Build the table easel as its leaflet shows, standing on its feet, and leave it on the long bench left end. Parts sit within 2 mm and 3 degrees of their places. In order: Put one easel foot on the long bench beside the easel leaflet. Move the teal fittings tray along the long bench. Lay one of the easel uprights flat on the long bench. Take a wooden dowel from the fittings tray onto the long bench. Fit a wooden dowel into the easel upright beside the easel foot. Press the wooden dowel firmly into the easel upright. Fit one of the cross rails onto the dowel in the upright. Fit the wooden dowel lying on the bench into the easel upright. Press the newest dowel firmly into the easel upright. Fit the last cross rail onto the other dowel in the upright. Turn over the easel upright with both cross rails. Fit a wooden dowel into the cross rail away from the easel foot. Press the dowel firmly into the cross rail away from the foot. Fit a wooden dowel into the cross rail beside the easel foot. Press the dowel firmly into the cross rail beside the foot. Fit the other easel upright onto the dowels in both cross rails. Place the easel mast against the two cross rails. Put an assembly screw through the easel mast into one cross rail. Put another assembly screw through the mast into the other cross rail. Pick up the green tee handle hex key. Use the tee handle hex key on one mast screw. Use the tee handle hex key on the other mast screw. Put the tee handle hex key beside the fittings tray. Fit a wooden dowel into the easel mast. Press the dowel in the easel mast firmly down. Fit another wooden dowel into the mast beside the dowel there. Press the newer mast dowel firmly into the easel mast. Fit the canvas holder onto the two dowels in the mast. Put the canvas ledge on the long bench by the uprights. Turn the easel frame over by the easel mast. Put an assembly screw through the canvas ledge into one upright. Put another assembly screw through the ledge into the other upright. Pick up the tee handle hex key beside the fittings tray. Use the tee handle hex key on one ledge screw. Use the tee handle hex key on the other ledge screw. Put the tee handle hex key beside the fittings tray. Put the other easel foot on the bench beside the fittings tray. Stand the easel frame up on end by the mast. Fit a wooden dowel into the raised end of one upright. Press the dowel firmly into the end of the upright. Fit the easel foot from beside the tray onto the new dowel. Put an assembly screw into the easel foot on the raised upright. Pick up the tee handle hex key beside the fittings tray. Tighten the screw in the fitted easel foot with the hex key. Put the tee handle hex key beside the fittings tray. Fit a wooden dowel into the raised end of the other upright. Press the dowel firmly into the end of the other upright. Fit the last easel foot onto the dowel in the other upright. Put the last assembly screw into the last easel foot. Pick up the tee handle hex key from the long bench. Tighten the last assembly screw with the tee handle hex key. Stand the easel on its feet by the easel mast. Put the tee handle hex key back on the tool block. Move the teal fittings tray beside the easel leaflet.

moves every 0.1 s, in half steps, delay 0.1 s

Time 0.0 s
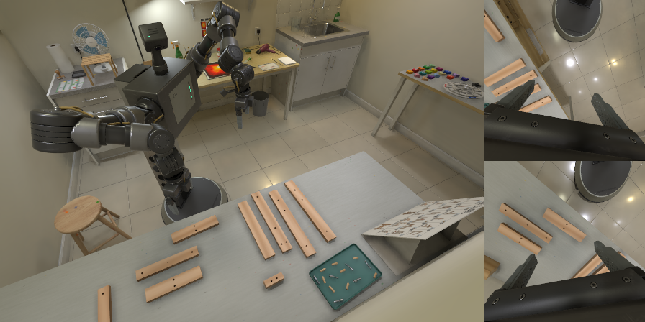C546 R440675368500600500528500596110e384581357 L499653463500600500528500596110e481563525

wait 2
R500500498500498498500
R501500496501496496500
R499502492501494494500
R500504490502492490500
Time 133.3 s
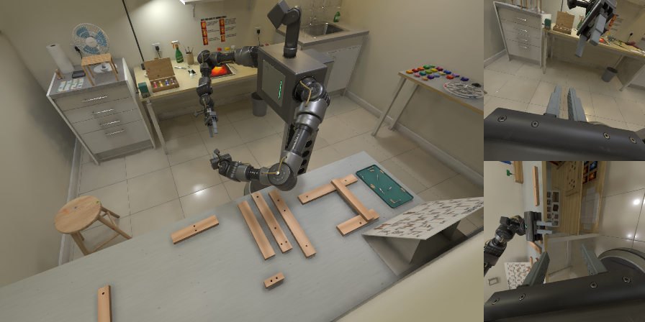C546 R454711508519558421454577545060e441644621 L457722478463534586592500540014e537673392

B502500498
B507500500
L500500498 B514500501
B521500501
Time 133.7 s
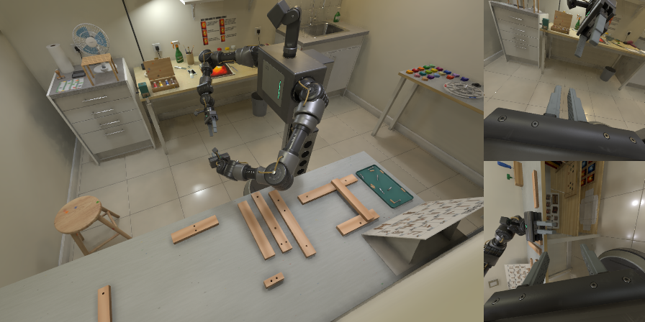C546 R452711509517558420454577545060e440645621 L455722478464533587592500538014e532673391

B528500500
B536500500
B542500500
B548500500
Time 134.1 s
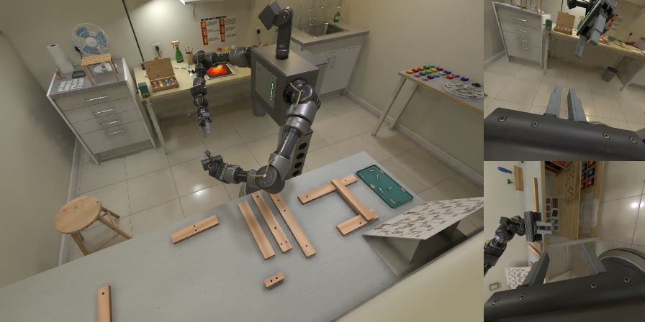C546 R439711504518558420454577545060e426645615 L442722473464534587592500538014e518673385

B553500500
B558500500
B562500500
B565500500
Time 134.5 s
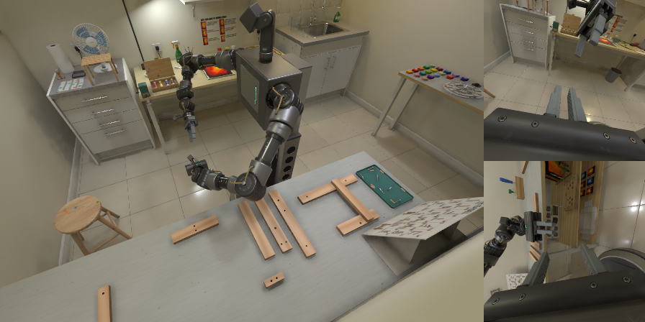C546 R417711494518558420455577545060e403645606 L420722464464534587592500538014e495673376

B568500500
B569500500
B571500500
B571500500
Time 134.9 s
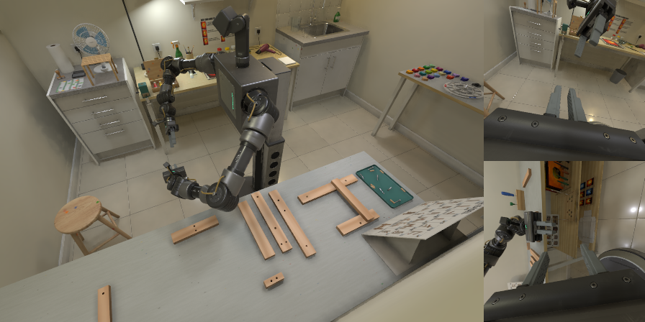C546 R393711484518558420455577546060e382645597 L396722454464533587592500538014e474673367

B570500500
B570500500
B567500500
B564500500
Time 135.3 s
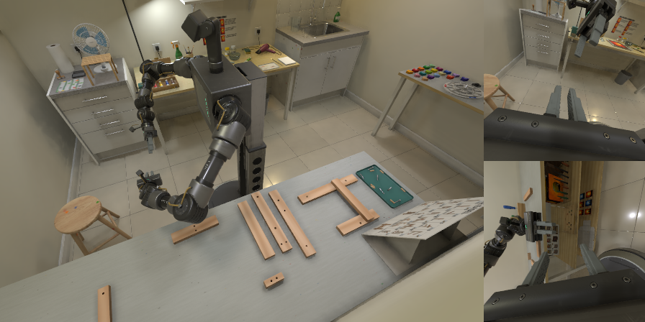C546 R360711471518558420455577546060e346645582 L363722440464533587592500538014e439673352

B561500500
B557500500
B552500500
B546500500
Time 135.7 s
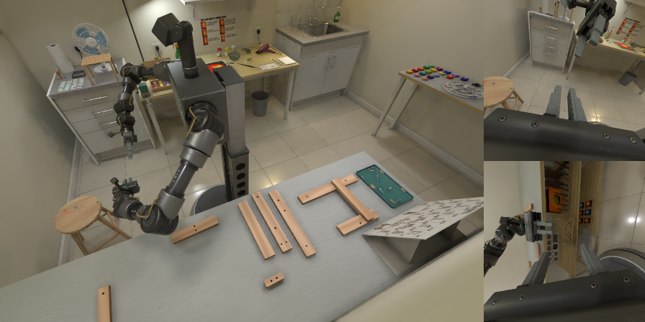C546 R336711460518558420455577546060e323645572 L339722430464534587592500538014e415673342

B540500500
B535500500
B527500500
B520500500
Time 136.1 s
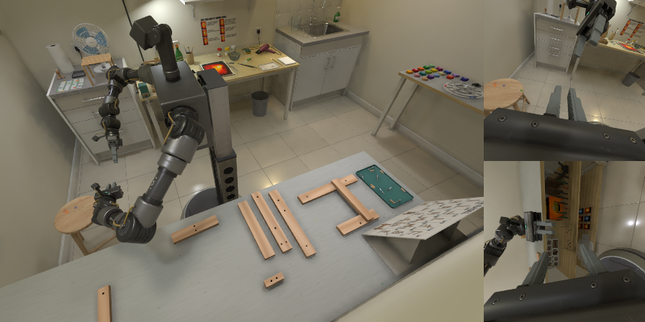C546 R322711454518558420455577545060e311645567 L325722424464533587592500538014e404673338

B513500500
hold
R504498503
hold
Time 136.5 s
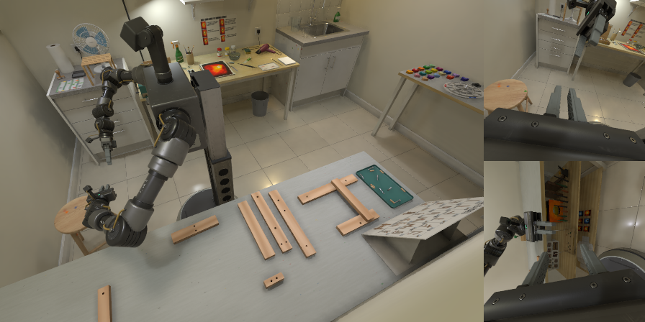C546 R316712452518558420455577546060e306645565 L319722422464533587592500538014e398673335

hold
hold
L505502485494500497540
L515502464489500494540
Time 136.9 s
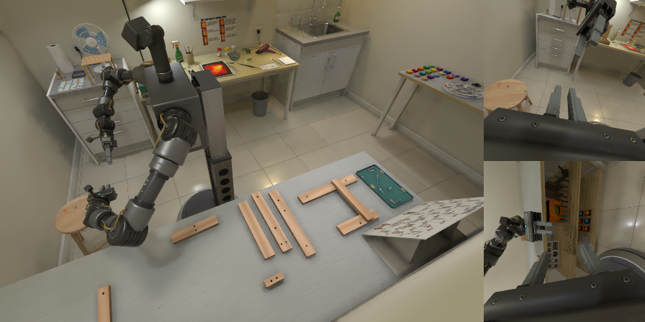C546 R317711452518558420455577545060e306645565 L320722422464533587592500538014e398673335

L527502430477500490540
L536506401468500486531
L540506379462500485500
L541506371460498483500
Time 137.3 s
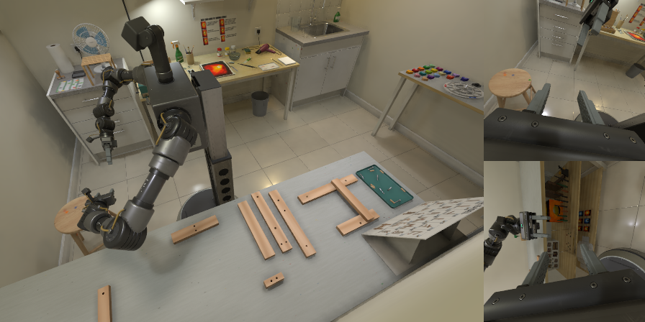C546 R317711452518558420455577545060e306645565 L324723410466547581592500539060e402665329

L544506370459498480500
L543506372457500480500
L544504370457500480500
L544504370459500480500
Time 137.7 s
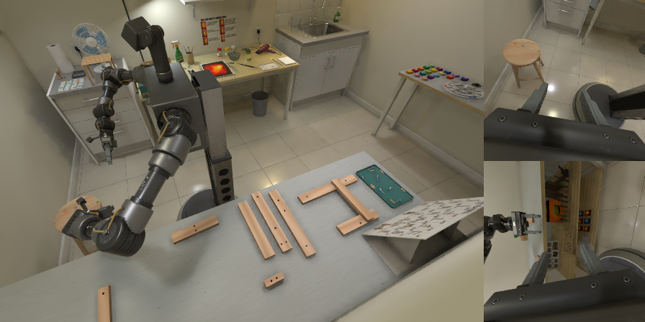C546 R317711452518558420455577545060e306645565 L333724384472571564592499540062e407651320

L546506366459500480500
L548506368459500480500
L548504368457500480500
L546502368457500480500
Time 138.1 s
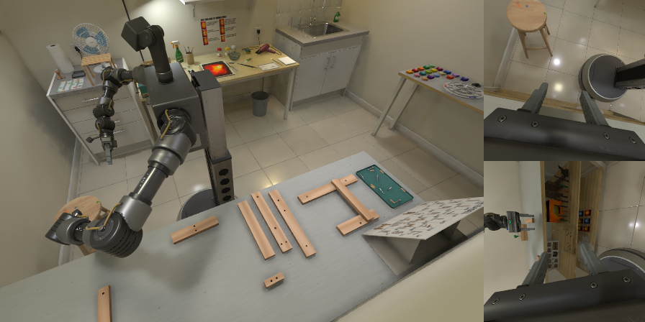C546 R317711452518558420455577545060e306645565 L343725355484591539591499541062e411639316

L546502366457498480500e499462496
L546502366456498482500e494462497
L546500366456500482500e494470499
L546498366457500480500
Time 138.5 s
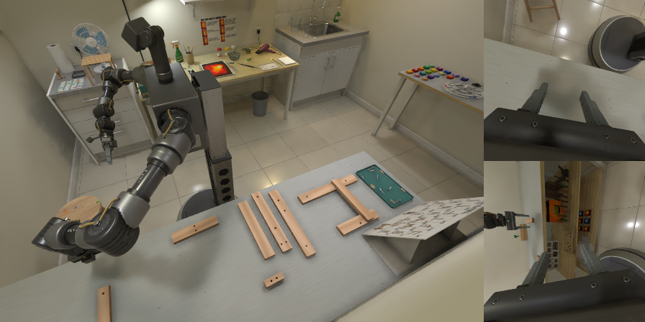C546 R316711452518558420455577545060e306644565 L352725329495599511591499542062e411632316

L547500364457498480500
L545498364457498480500e479478506
L544498366459500480500e476480508
L543498374460500483500
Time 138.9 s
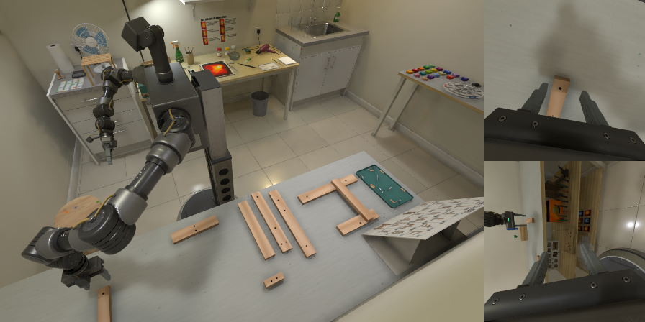C546 R317711452518558420455577545060e306644565 L361725302509598484590499543062e408628316

L539510393466500486500
L534524411473500489500
L523534437481500493500
L515536460
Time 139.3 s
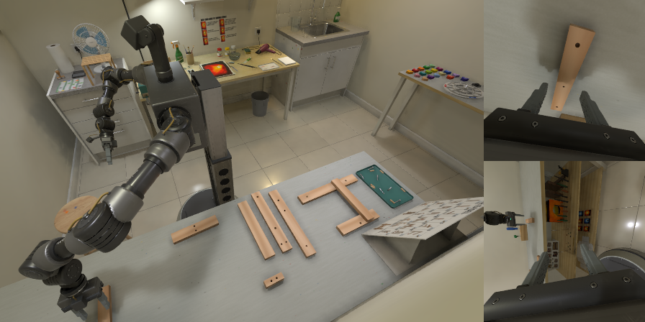C546 R317711452518558420455577545060e306644565 L368727284517593466590500543062e406630317

L507524483
L503510494
hold
hold
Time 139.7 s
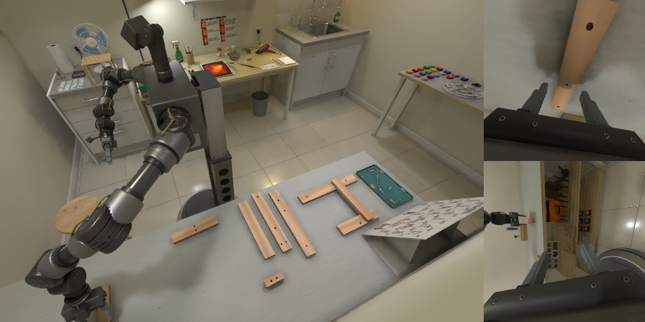C546 R317711452518558420455577546060e306644565 L370732279518591462590500543062e405633318

hold
hold
L500502500
hold
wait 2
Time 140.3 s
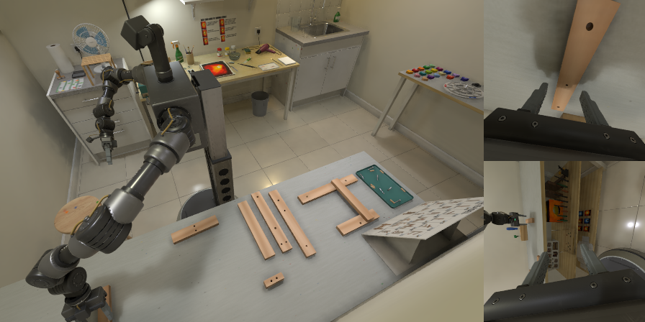C546 R317711452518558420455577545060e306644565 L370732279518591462590500543062e405634318

L501510504
L503522507498502500500
L505530505
L504530499500502500500
L505524495
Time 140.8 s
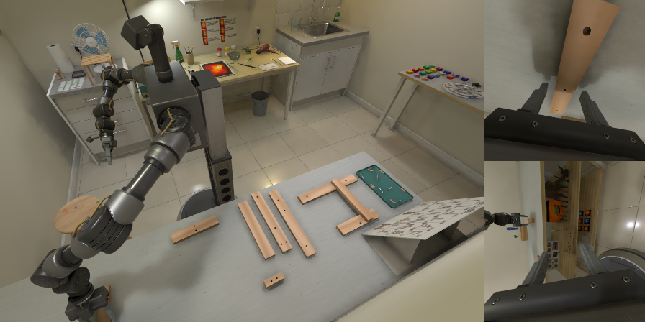C546 R317711452518558420455577545060e306644565 L371736280518590461591500542062e405636318

L503516494
hold
L500502500
hold
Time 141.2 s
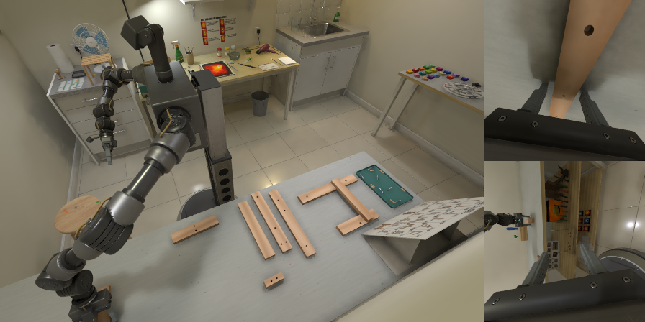C546 R317711452518558420455577546060e306644565 L371739279518591462591500542062e404638319

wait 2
L500500500500500500460
L502500500500500500460
L502500500500500500460
L500500500500500500460
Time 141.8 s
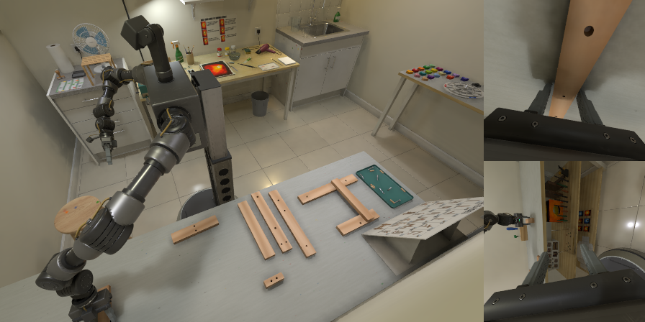C546 R317711452518558420455577545060e306644565 L372739279518591461591500542040e405638319

L500500500500500500490
L500500500500500500490
R502492498498496502500 L500492500500500500490
R507476495491492506500 L502478500
R512450492479482515500 L498458512504500501500
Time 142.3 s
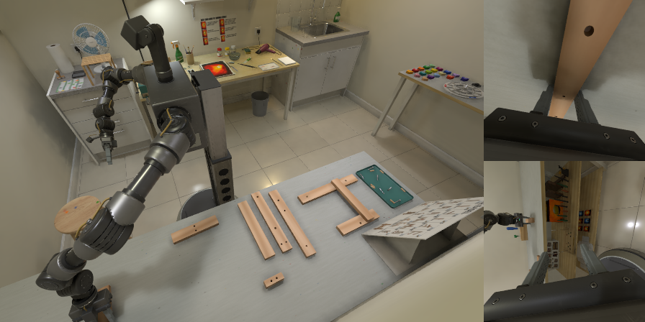C546 R317711452518557420454577545060e306644565 L372739279518591462591500542039e405638319

R520418489467472525500 L492444535509498504500
R527394486458464531500 L483436564519494507500
R533384488453458534500 L473436595530492512500
R531384487451458534500 L468440610536490513500
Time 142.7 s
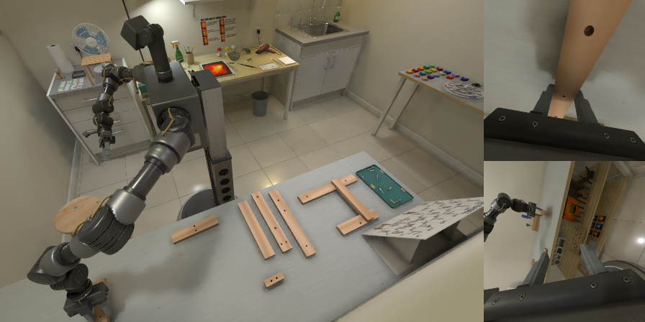C546 R320697450525544414437575520060e307642569 L370730285516593468590500543039e408631316

R533386486451456534500e499492504 L462440619538490513500e511456496
R528404489458462529500e491480492 L462440619541490511500e504452499
R522428492468472523500e490478490 L460440623541490511500e502452500
R513454496479484515500 L462438623541490511500e504462501
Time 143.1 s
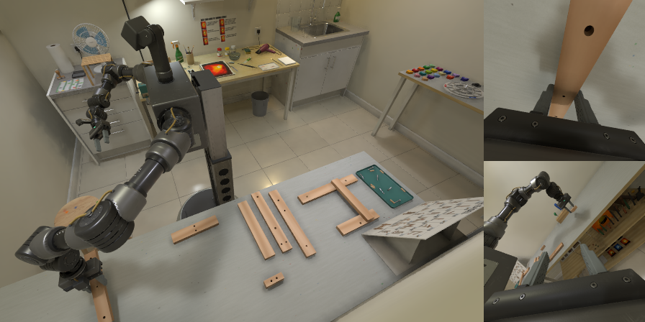C546 R327673447544523413421556475060e307637569 L362716310507600496587496549039e412621315

R506478499491492505500 L464436624541490511500
L464436624543490512500
L464438624543490510500
R500500500500500500500 L462436621543490510500
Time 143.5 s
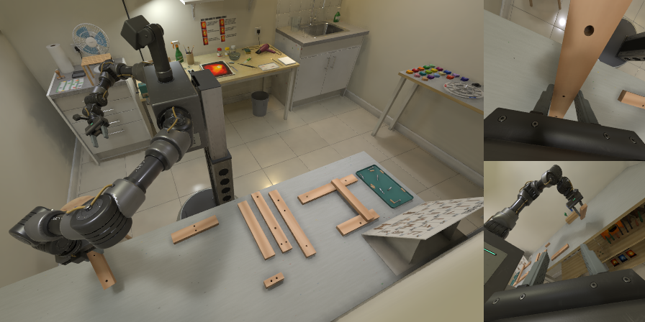C546 R328669447548519414421551467060e306636569 L355704334499597523584489553039e414617315

L459434619541490509500
L459432617541492509500
L461430617543492508500
L463430617543492508500
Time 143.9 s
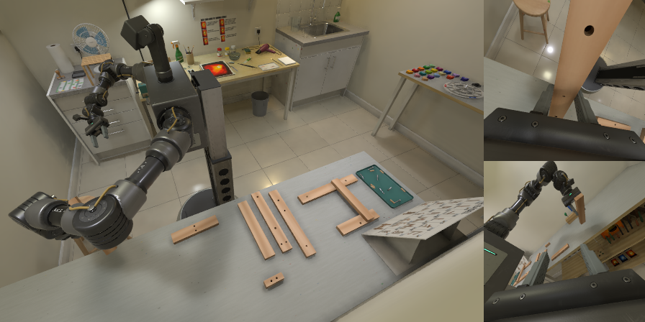C546 R328669447548519414421551467060e306636569 L347691357491587548582479554039e414619315

L465430618543492508500
L464428620543492508500
L466426620543492508500
L464424620543492508500
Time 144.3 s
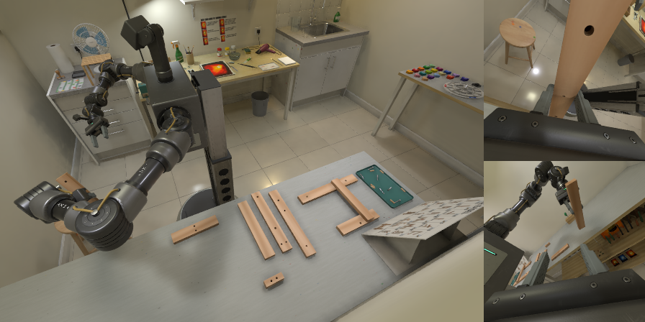C546 R328669447548519414421551467060e306636569 L340678380484570569580468551039e412623315

L464426620543492508500
L463428617544492506500
L463426615544494506500e465542516
L466426612544494506500e458542519
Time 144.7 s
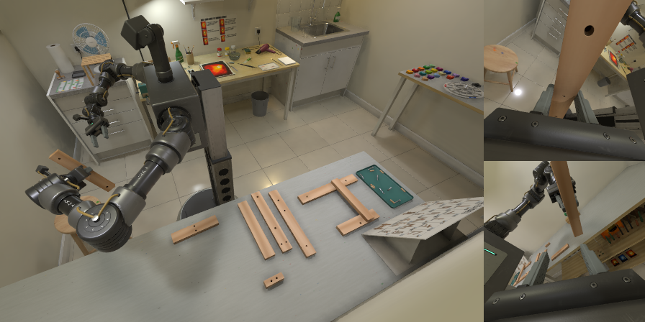C546 R328669447548519414421551467060e306636569 L333665401478551583579459546039e408629316

L467430606542494505500e457546523
L472440590536496504500e455544526
L478456567528498505500e466536522
L485474540518498503500
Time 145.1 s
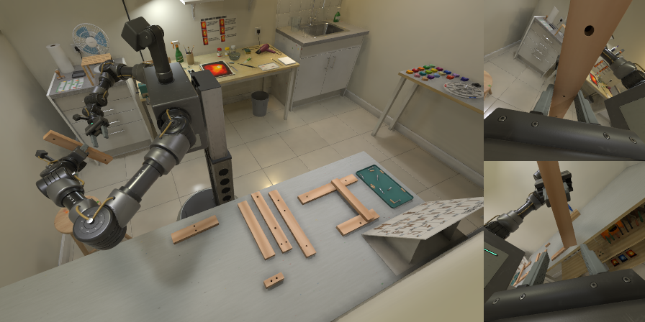C546 R328669447548519414421551467060e306636569 L326651423474524593579450535039e398639322

L493488517
hold
hold
hold
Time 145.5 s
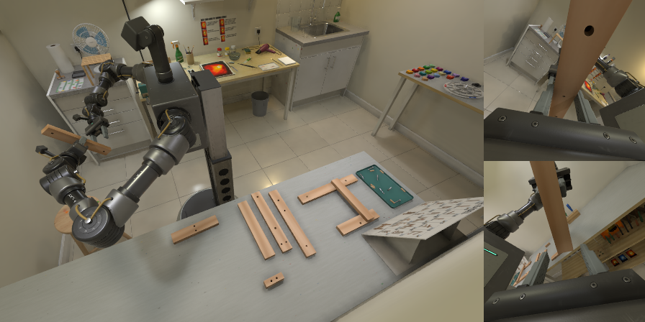C546 R328669447548519414421551467060e306636569 L325649426473519594579449533039e397640323

hold
B496500500
B490500500
B482500500
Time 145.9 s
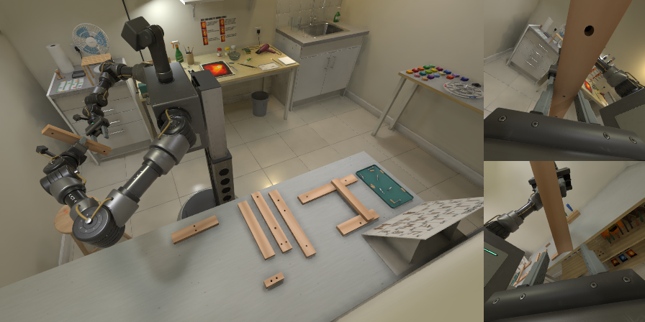C546 R329669448548519414421551467060e308636570 L326649427473519594579449533039e398640323

B474500501
B467500501
B461500501
B454500501
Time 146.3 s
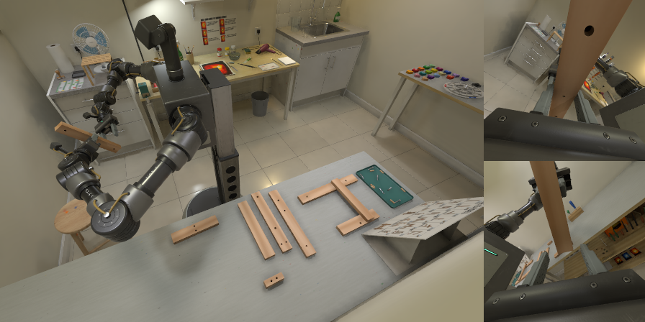C546 R343669453548519414421551467060e321636575 L339649432472519594579449533039e412640329

B449500502
B444500502
B439500502
B436500501
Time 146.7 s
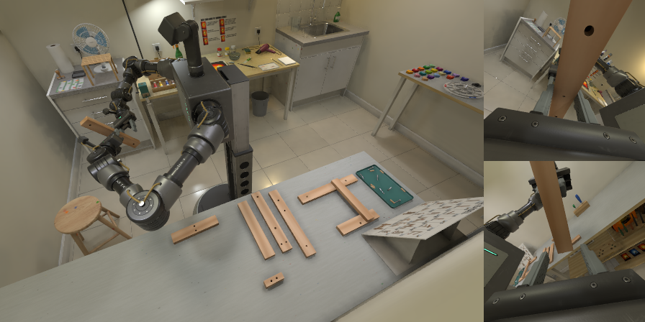C546 R365669462548519415421551467060e343636584 L362649441472519594579449534039e435640338

B433500501
B430500502
B430500502
B429500502
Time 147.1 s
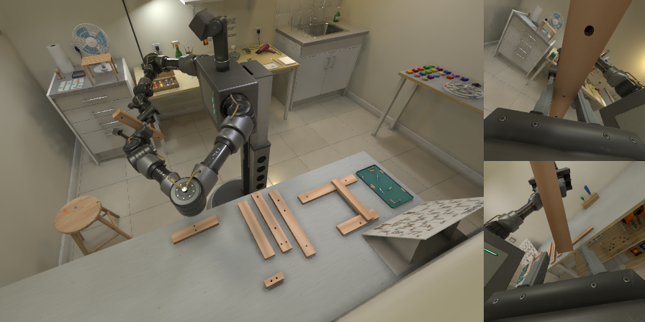C546 R390669472549519415421551466060e363636592 L386649451472519594579449534039e456640347

B429500502
B431500502
B432500502
B434500502
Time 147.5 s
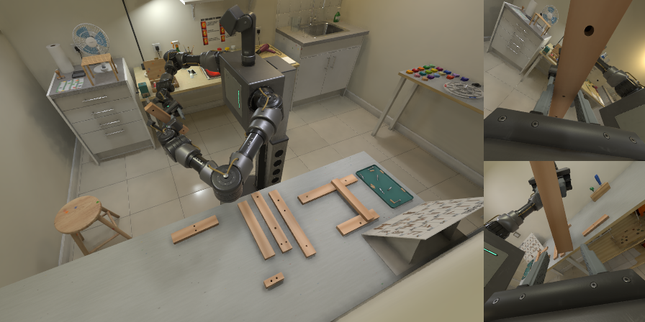C546 R422669485549519415421551466060e398636606 L419649464471519594579449535039e492640362

B439500502
B442500501
B448500501
B454500501
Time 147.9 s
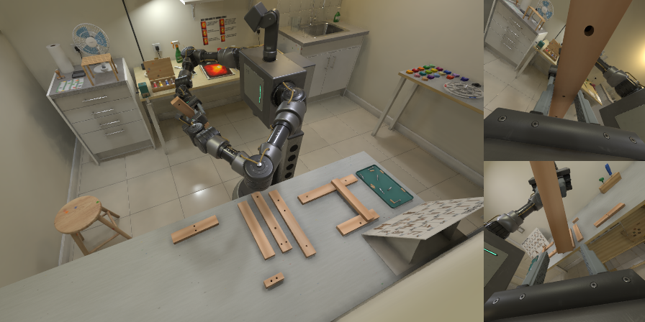C546 R445669495549519415421551465060e420636616 L442649474471519594579449535039e516640372

B459500501
B466500501
B473500501
B480500501
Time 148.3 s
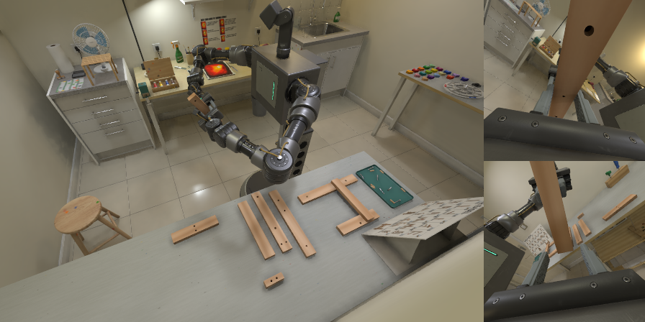C546 R460669501550519415421551465060e434636622 L457649480470519594579449535039e530640378

B488500500
B495500500
B499500504
B501500511
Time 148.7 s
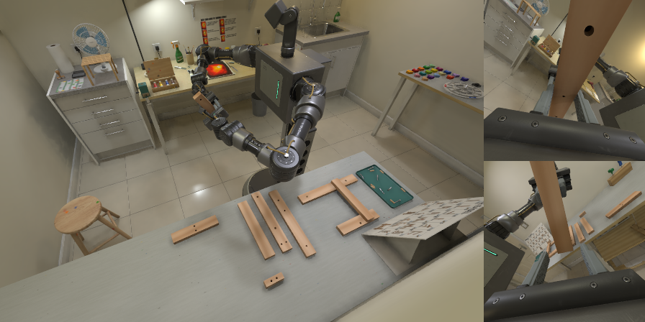C546 R462669502550519415421551465060e437636623 L460649481470519593579449535039e534640379

B501500519
B500500527
B500500535
R502500498 B500500544
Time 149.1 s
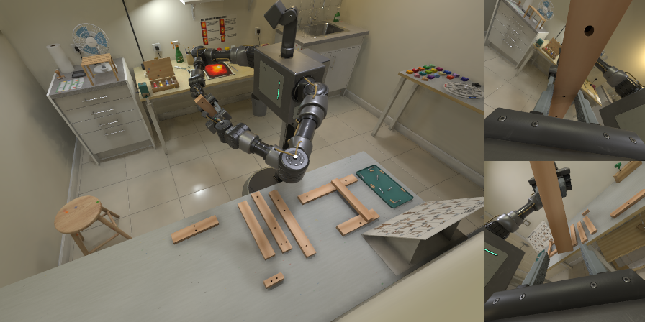C546 R464669495555519419424551460060e432636616 L463649474464519591576449540039e541640378

L502500498 B500500550
R501500496 L503500496 B500500556
B500500561
B500500567
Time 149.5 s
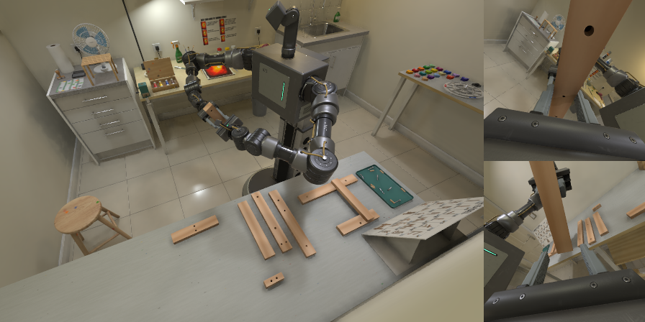C546 R471669480568519429431551448060e421637596 L473649459450519585569449552039e564640376

B500500572
R502500500 B500500576
B500500579
B500500579
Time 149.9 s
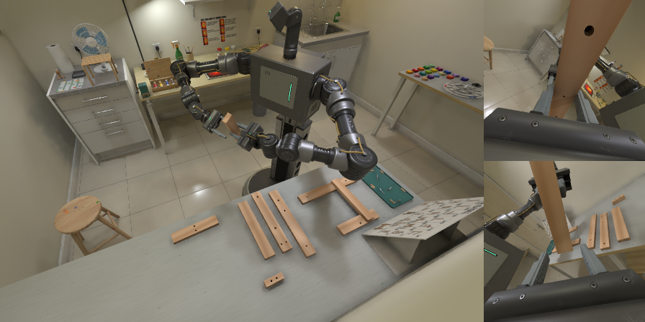C546 R484669460582519446444551434060e410637563 L491649440433519571555449566039e598640380

B500500582
B500500582
B500500583
B500500581
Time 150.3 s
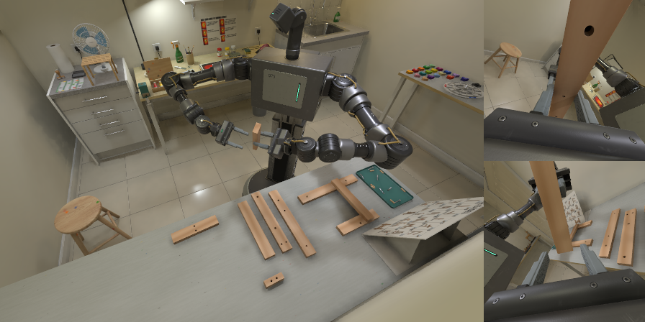C546 R507669440594519471465551422060e407637514 L519649423415519550535449579039e642640397

B500500578
B499500577
B499500574
B500500569
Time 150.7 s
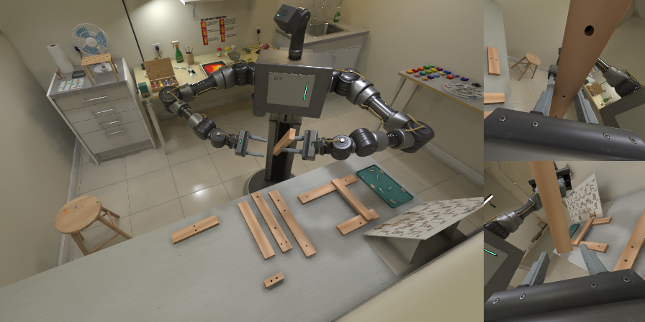C546 R527669431598519490482551416060e413637486 L542649416407519531518449584039e665640413

B501500563
B500500559
B500500552
B500500545
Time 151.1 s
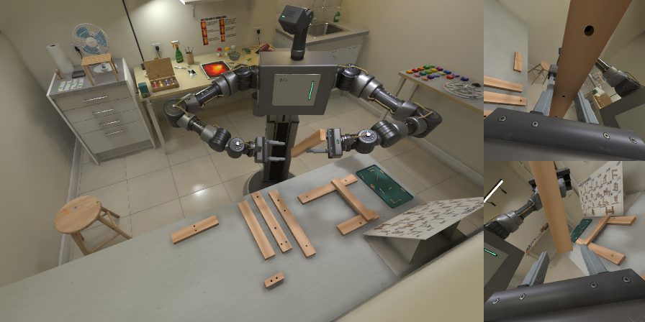C546 R546669425598519509498551414060e425637457 L564649414403519513502449586039e686640436

L498498502 B500500538
B500500530
B500500523
R496500499 B500500515
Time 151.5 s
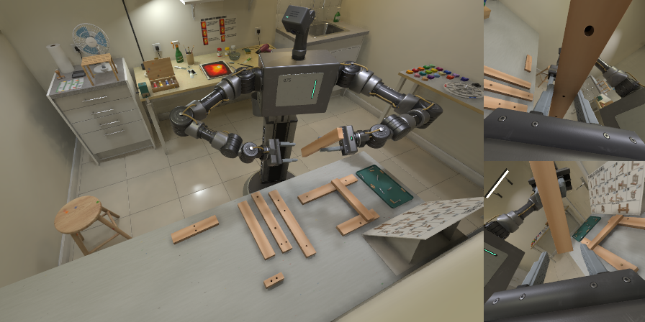C546 R558669424596519520508551414060e436637439 L577649415402519502492449586039e697640453

L496498501 B500500507
hold
hold
L500500500
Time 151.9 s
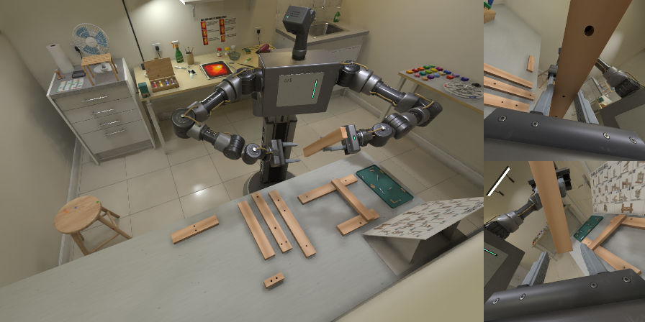C546 R559669424596519522509551414060e437637437 L578649415402519500490449586039e698640454

hold
hold
hold
hold
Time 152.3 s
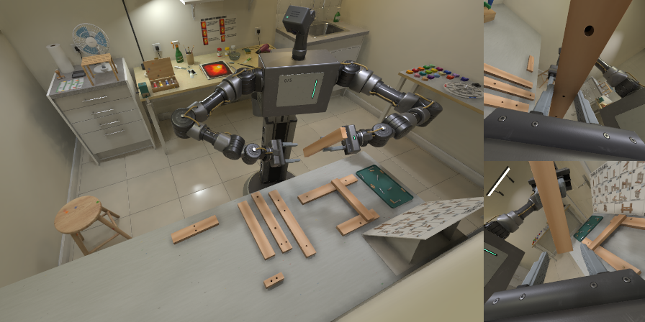C546 R559669424596519521509551414060e437637437 L579649415402519500491449586039e698640454

R506502501
R515504505
R531506508
R545508510500500498500
R552510513
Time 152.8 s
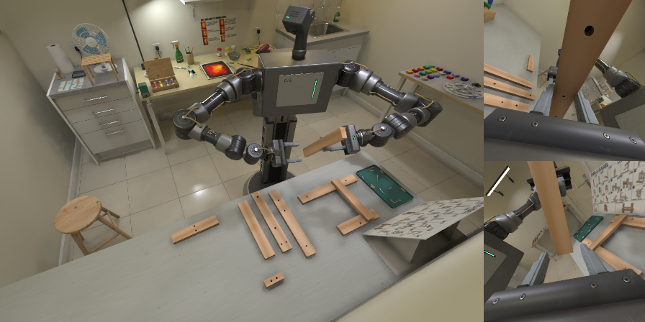C546 R562670424596519521509551414060e439638436 L578649415402519501491449586039e698640454

R550510515
R538506513
R523504508
R511502504
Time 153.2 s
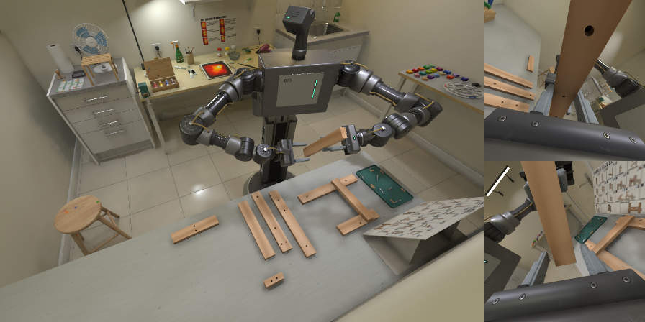C546 R572672427596518522510551415060e446641431 L579649415402519501491449586039e698640454

hold
hold
hold
R498500500498500500460
R498500502498500500460
